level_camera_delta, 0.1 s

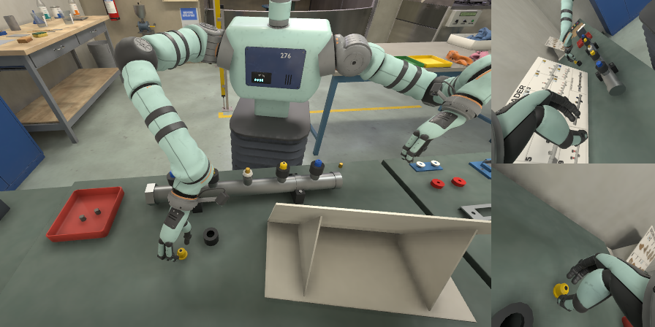R -154 495 267, 0 100 0, -53 0 -85, 29, tips 13 18 105, 20 60 105, 5 60 105. L 412 338 426, 0 100 0, 87 0 49, 24, tips 12 -21 104, 20 -58 105, 6 -58 105. Base. Camera 528, 0 65 76, 100 0 0

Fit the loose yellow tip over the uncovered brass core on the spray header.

R500515499500500500500t500500500i500500500m500500499 L500500500500500500501t500500500i500499500m500500500 B500500500
